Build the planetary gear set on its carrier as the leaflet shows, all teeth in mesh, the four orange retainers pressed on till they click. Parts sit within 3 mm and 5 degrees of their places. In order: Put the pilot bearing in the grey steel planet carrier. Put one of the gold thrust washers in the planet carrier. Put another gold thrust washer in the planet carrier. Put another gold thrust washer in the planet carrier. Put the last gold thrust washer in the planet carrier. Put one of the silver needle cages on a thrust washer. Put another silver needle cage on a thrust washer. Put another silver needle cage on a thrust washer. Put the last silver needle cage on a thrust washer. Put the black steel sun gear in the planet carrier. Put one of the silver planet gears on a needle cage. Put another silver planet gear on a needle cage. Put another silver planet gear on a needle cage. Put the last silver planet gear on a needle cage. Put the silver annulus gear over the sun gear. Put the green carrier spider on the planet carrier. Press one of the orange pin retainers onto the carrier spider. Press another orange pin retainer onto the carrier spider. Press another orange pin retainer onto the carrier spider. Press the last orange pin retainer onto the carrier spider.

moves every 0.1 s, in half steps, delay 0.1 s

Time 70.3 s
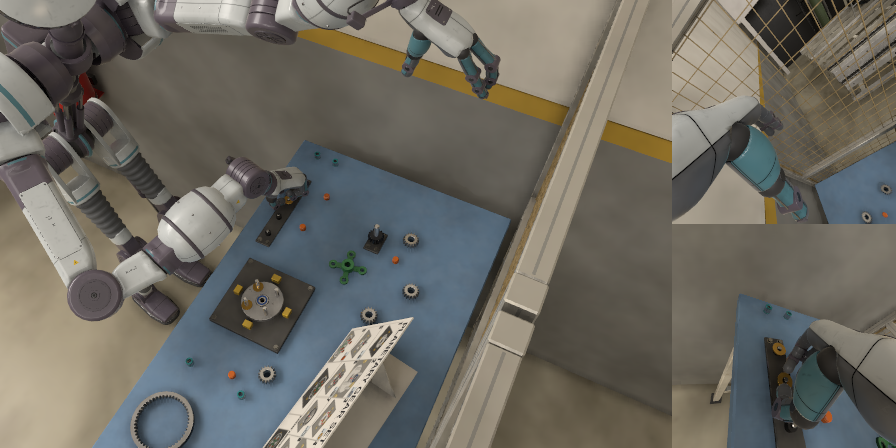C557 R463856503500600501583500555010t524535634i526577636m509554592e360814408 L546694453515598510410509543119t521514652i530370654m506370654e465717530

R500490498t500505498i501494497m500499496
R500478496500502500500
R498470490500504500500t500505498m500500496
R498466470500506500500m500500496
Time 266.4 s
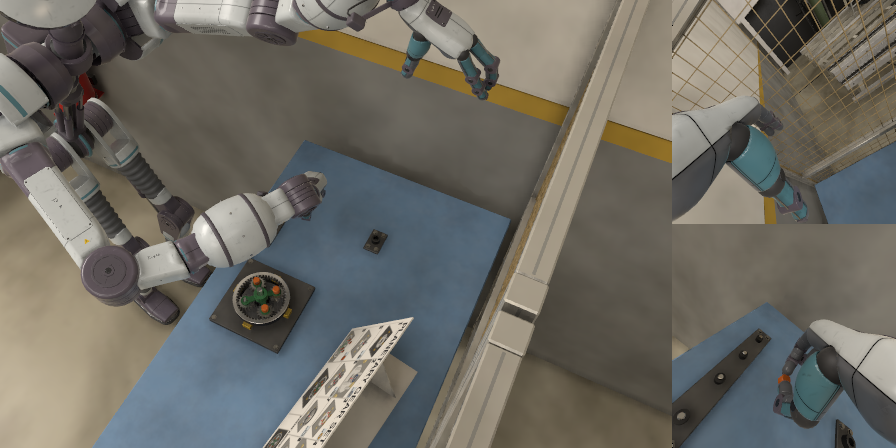C557 R478844486501600500531499595003t524540633i527572636m509554580e377790407 L546694453515598510410509543119t521514652i530370654m506370654e465717530

R441474397500488502500e433484447
R441474397500488502500e433484451
R443474395500488502500e435482455
R443474395500488502500e434480459
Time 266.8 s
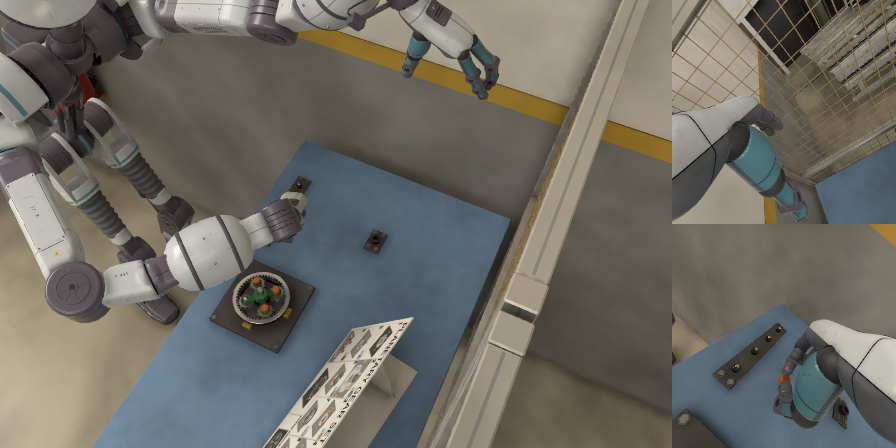C557 R466838466502600500523499597004t524540633i527572636m509556579e363787396 L546694453515598510410509543119t521514652i530370654m506370654e465717530

R441476397500488504500e436482463
R441474397498490504500e436480465
R441476397498490502500e438480469
R441482395500488502500e438482471
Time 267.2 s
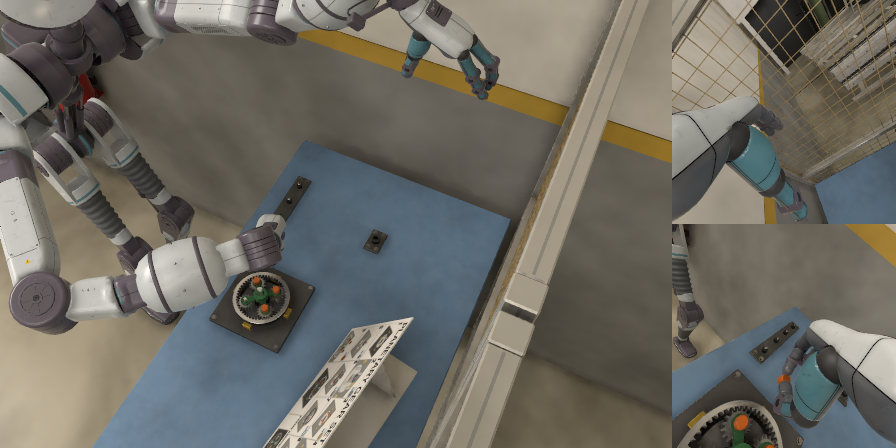C557 R454833445501600500515500599004t524540633i527572636m509556579e349783388 L546694453515598510410509543119t521514652i530370654m506370654e465717530

R441492395500488502500e442486475
R445506401500490502500e448494481
R455516415498490502500e456496487
R471534446498492502500
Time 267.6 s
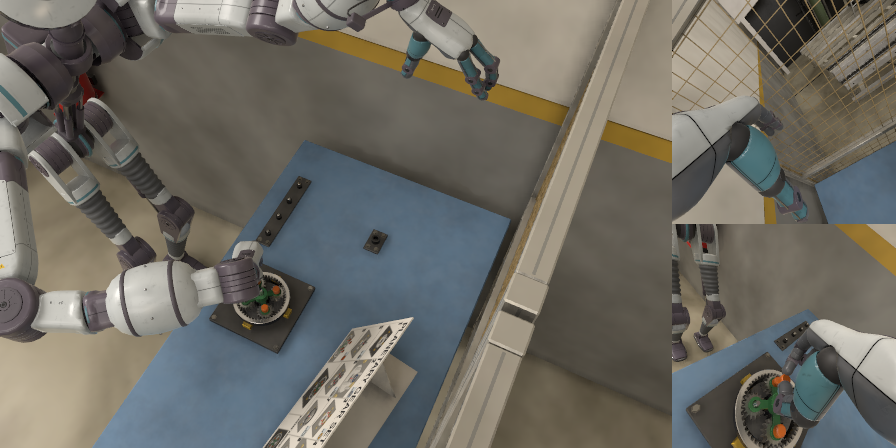C557 R443832426501600501508499600004t524540633i527572636m509556579e336781383 L546694453515598510410509543119t521514652i530370654m506370654e465717530

R484550476500494502500
R496546496
R502530500
R502516500
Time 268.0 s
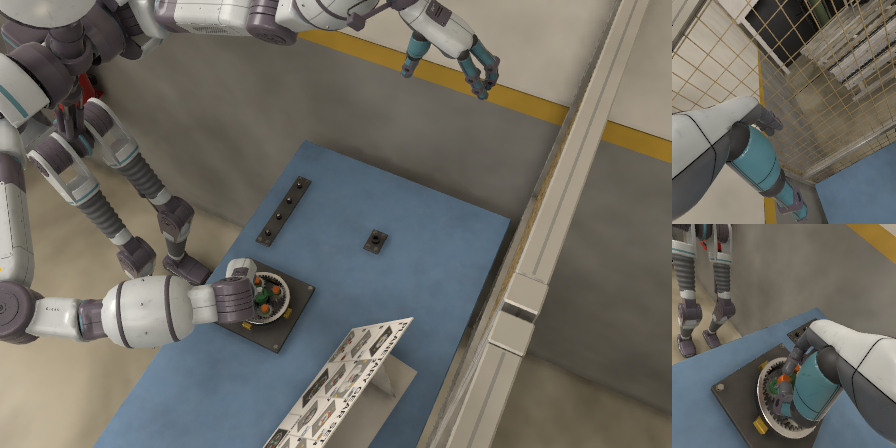C557 R440840421500600501504499600004t524540633i527572636m509556579e332783383 L546694453515598510410509543119t521514652i530370654m506370654e465717530

hold
R500500500498500500500
hold
R500500500
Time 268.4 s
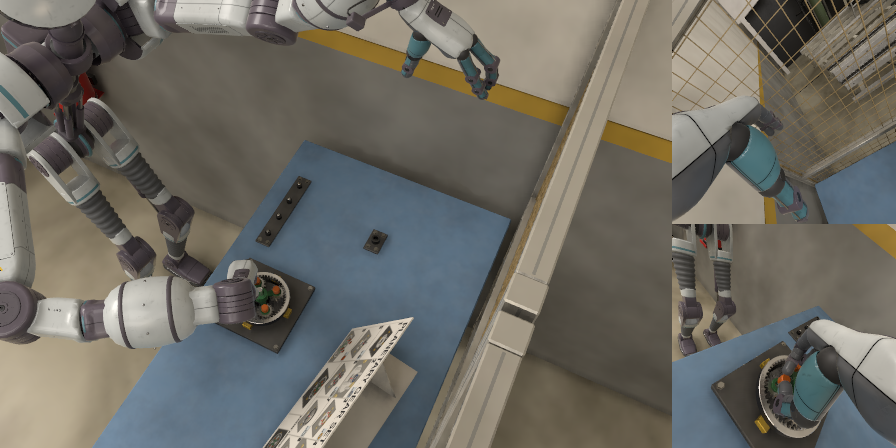C557 R440841421500600500504500600004t524540633i527572636m509556579e333784384 L545694453515598510410509543119t521514652i530370654m506370654e465717530

R500502500
R500506500
R500508500
R500508500
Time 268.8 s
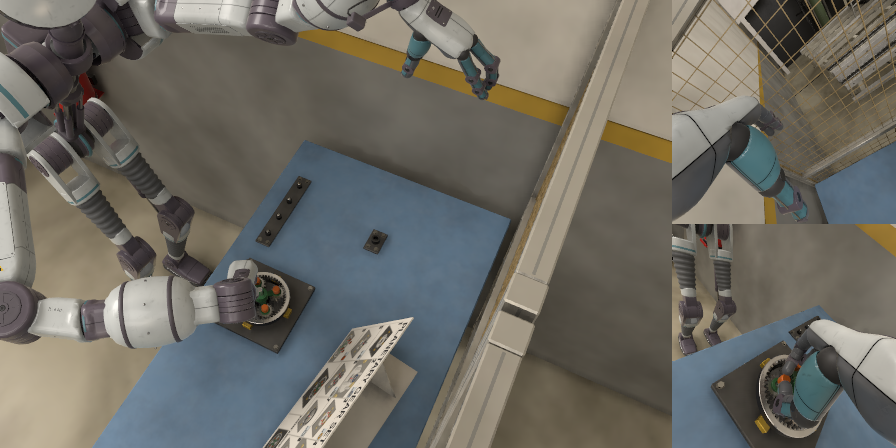C557 R440842421500600500504500600004t524540633i527572636m509556579e333784384 L546694453515598510410509543119t521514652i530370654m506370654e465717530

R500508500
R500508500
R500508500
R500508500
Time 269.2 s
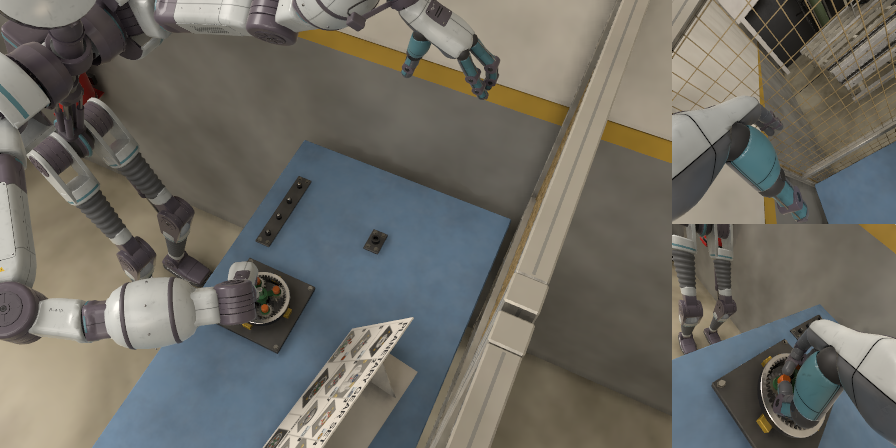C557 R440844421500600500504500600004t524540633i527572636m509556579e333785384 L546694453515598510410509543119t521514652i530370654m506370654e465717530

R498508500
R498508500
R500508500
R500510500
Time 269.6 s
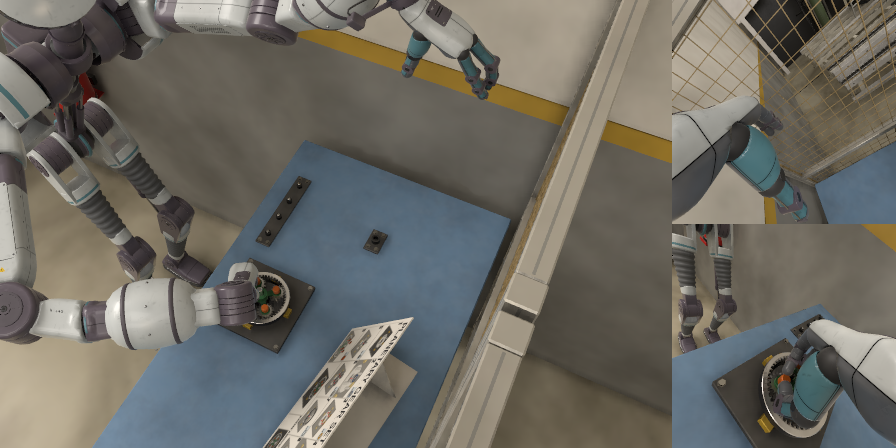C557 R440845421500600500504500600004t524540633i527572636m509556579e333785384 L546694453515598510410509543119t521514652i530370654m506370654e465717530

hold
R500512500
R500514500
R498516500
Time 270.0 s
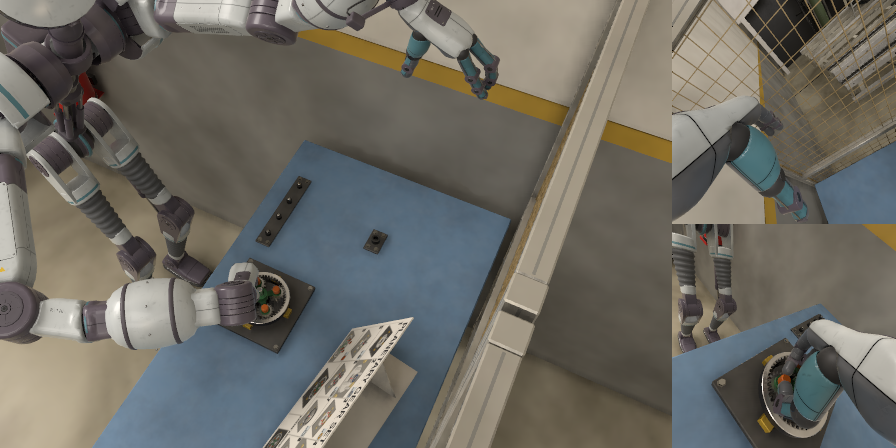C557 R440845421500600500504500600004t524539633i527571635m509556579e333786384 L545694453515598510410509543119t521514652i530370654m506370654e465717530

R498518500e500498498
R498520498e500496498
R498520498e500504500
R502502498 L502502498
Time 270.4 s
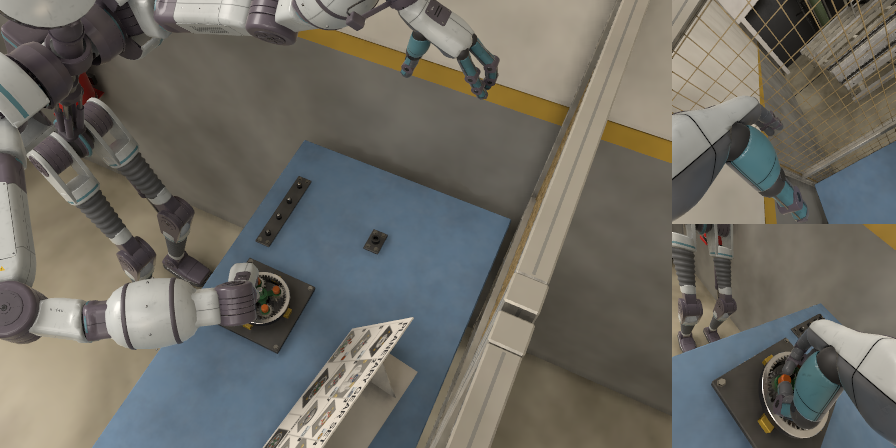C557 R440845421500600500504500600004t524539632i527571634m509556579e333785384 L545694453515598510410509543119t521514652i530370654m506370654e465717530

R500502498
hold
hold
hold
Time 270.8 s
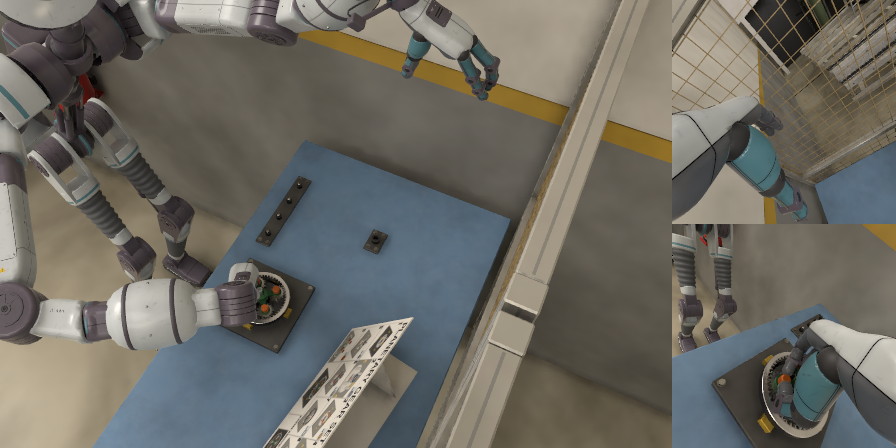C557 R440845421500600500504500600004t524539633i527571635m509556579e333785384 L546694453515598510410509543119t521514652i530370654m506370654e465717530

hold
R498500498 L502502498
R498496498
R498496500
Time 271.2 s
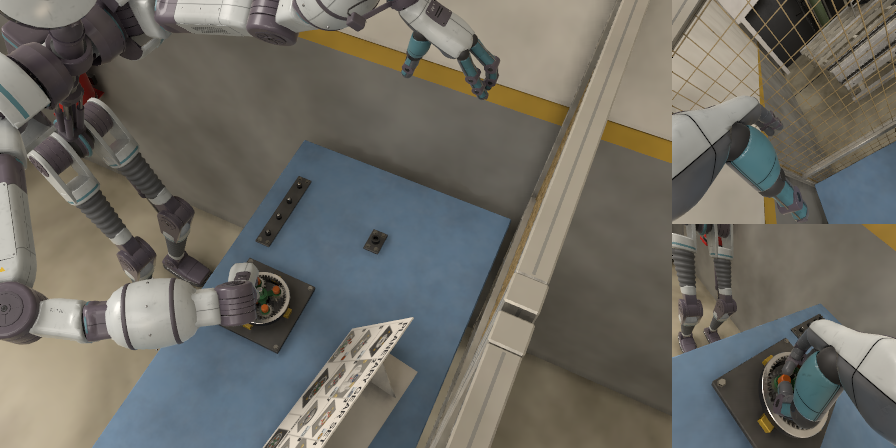C557 R440845421500600500504500600004t524540633i527571636m509556579e333785384 L546694453515598510410509543119t521514652i530370654m506370654e465717530

hold
hold
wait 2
R500496500t501505498i501495497
Rt500501500i500499500
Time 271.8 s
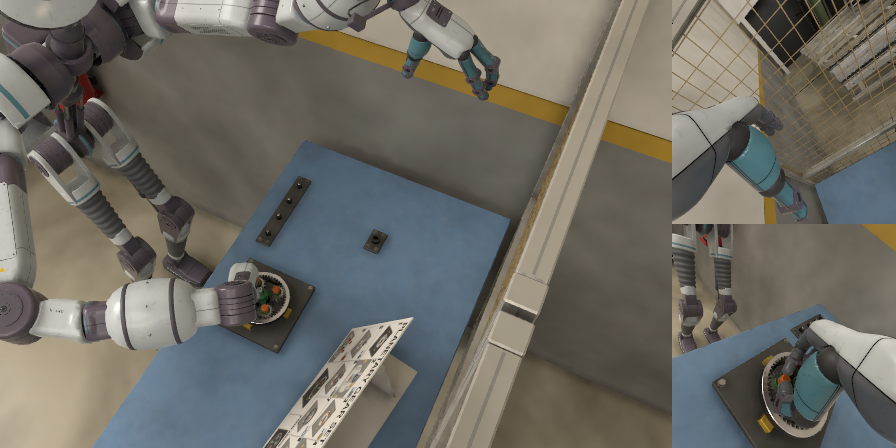C557 R440845421500600500504500600004t524540633i527572636m509556579e333785384 L546694453515598510410509543119t521514652i530370654m506370654e465717530

Rt500499500i500501500
R498496500
Rt500498500i500502500
Rt500498500i500503500m500500501
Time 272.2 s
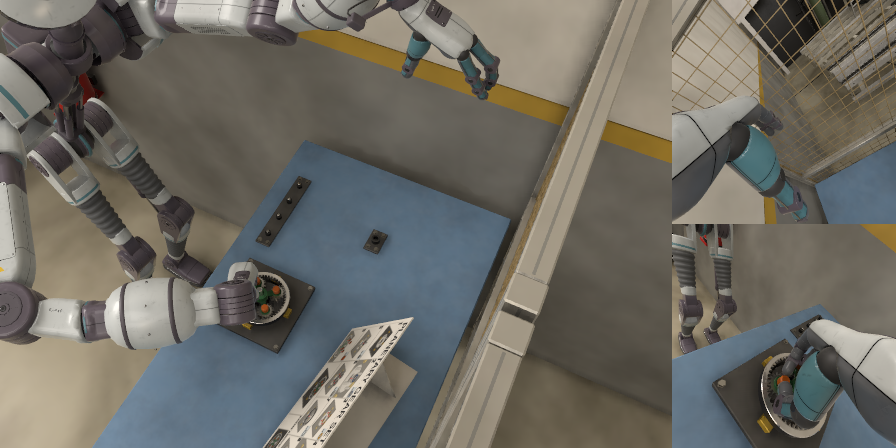C557 R440844421500600500504500600005t524539633i527572636m509556579e333785384 L546694453515598510410509543119t521514652i530370654m506370654e465717530

R500496500t500495500i499507500m500499507
R500486500t500495500i499507499m500500507
R500472500t500497500m500500507
R500462500500502500500t501500500m500500507
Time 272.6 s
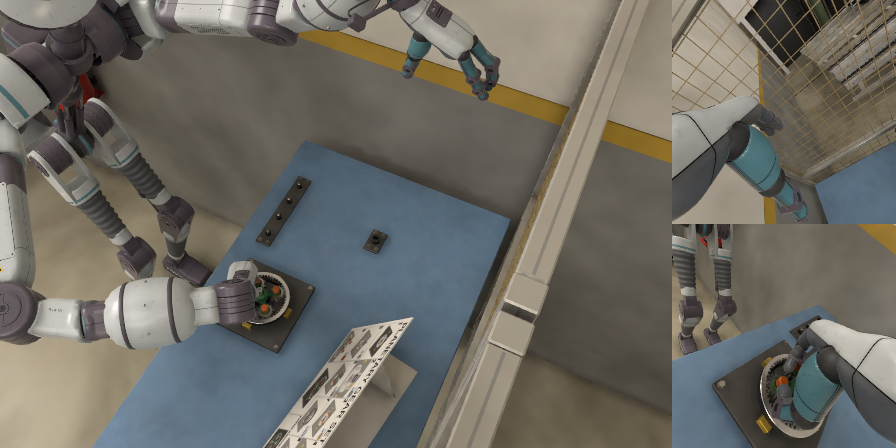C557 R440842421500600500504500600013t524534633i526580635m509555585e333784383 L546695453515598510410509543119t521514652i530370654m506370654e465717530

R500452500500510502500i500501500m500499506e494474492
R502446498500518502500t500499500i500503500m500499504
R508442492500528500500t499495500i499506500
R514446486500534500500t500492501i499509500m500500501
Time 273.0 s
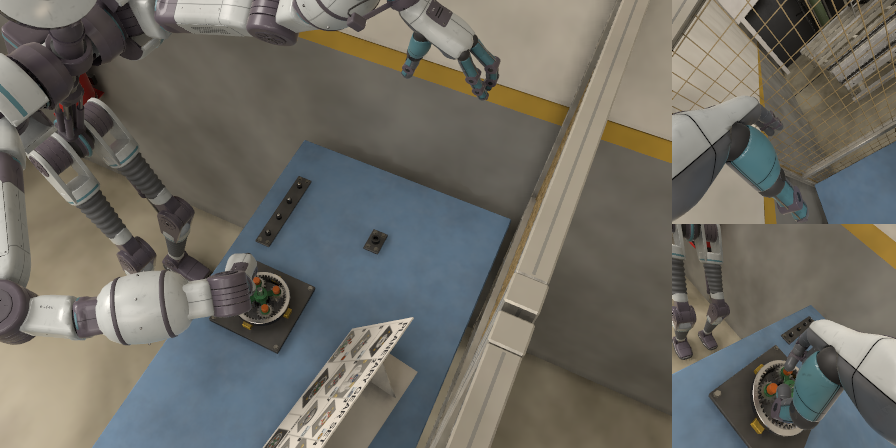C557 R440832420500600500513500599014t524534633i526582635m509554592e331780382 L546694453515598510410509543119t521514652i530370654m506370654e465717530

R520448478500538500500t500490502i499510502
R524452474500538500500t497489508i498510507
R526456472500538500500t496489513i497509512e486474492
R526456472500538500500t498491514i497510516
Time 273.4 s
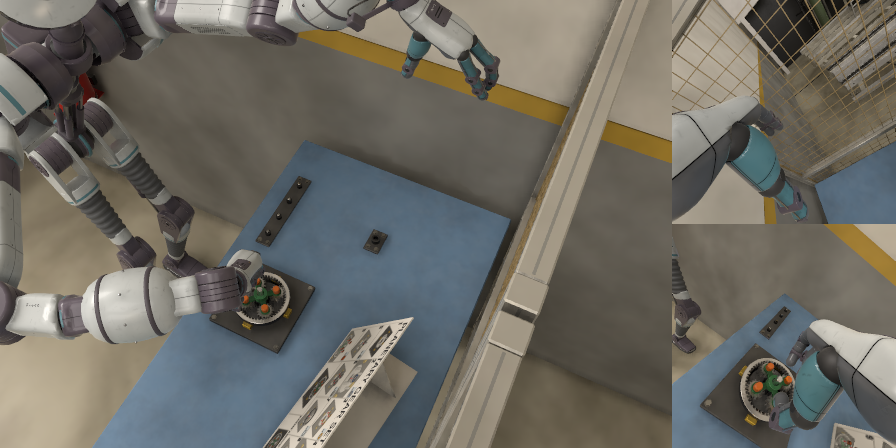C557 R444822416499600500538501592033t522521639i524596641m509554593e328776380 L546694453515598510410509543119t521514652i530370654m506370654e465717530

R526458474500538498500t502492512i499505511
R522464476500538498500i500503505
R518470480500536498500t501498502i500502501
R514474484500532500500t501499500
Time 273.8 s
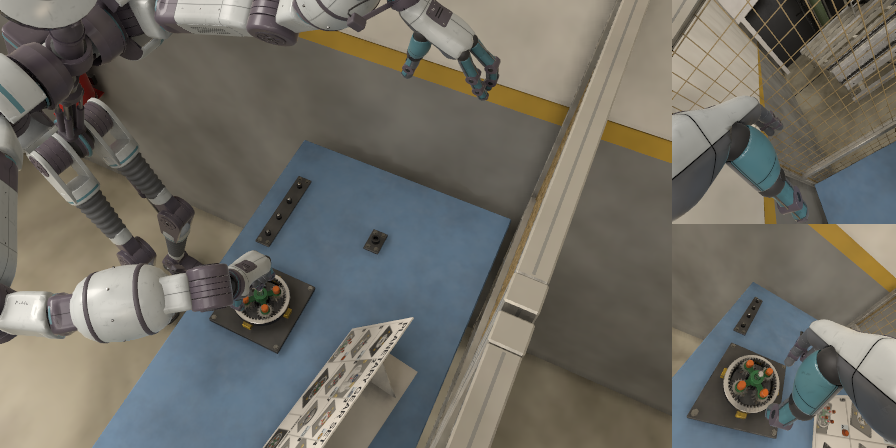C557 R449814411499600500561501579047t523511653i522604654m509554593e326771379 L546694453515598510410509543119t521514652i530370654m506370654e465717530

R510482488500524500500
R508488492500518498500t498499500
R504496496500510498500
hold
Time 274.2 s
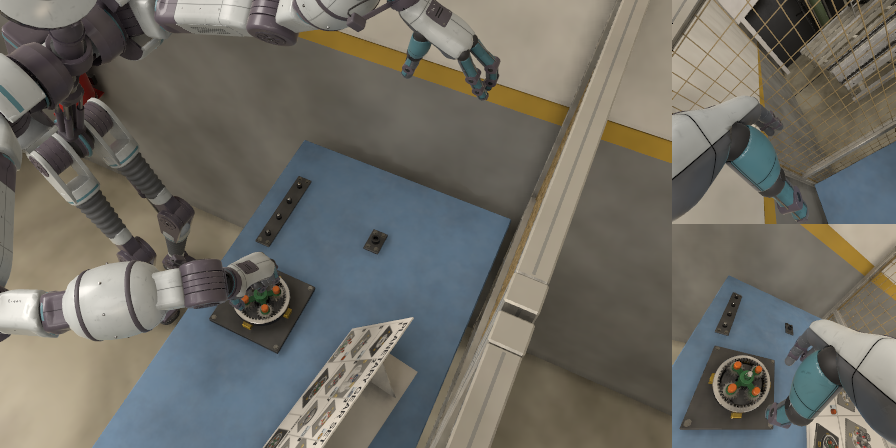C557 R451811409499600500573500568049t522511653i521605654m509554593e324769379 L546695453515598510410509543119t521514652i530370654m506370654e465717530

hold
hold
hold
hold
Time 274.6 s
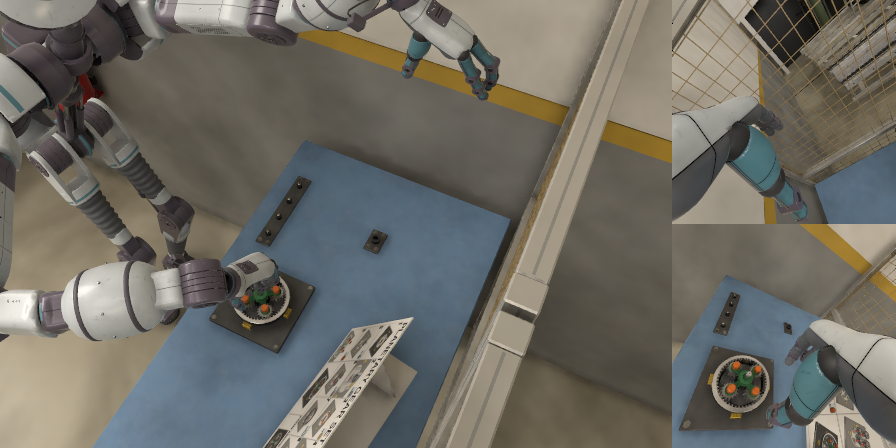C557 R451811409500600500574500568049t521511653i521605654m509554593e323769378 L546694453515598510410509543119t521514652i530370654m506370654e465717530

hold
hold
hold
hold
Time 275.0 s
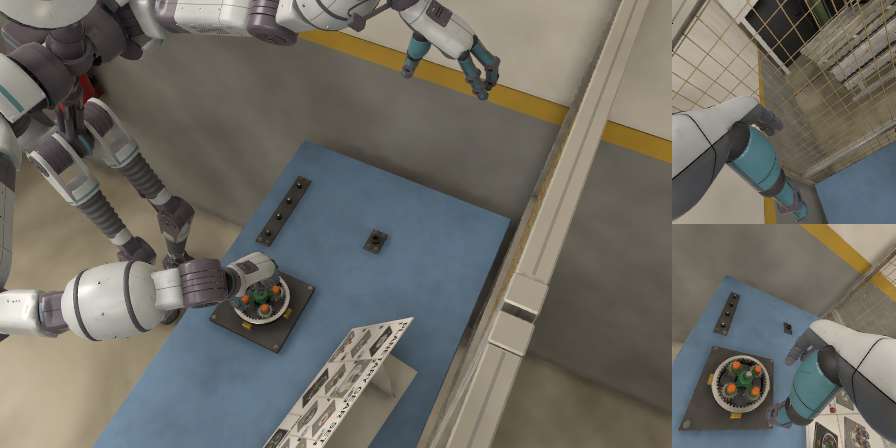C557 R451811409500600500574500568049t521511653i521605654m509554593e323769378 L546694453515598510410509543119t521514652i530370654m506370654e465717530

done
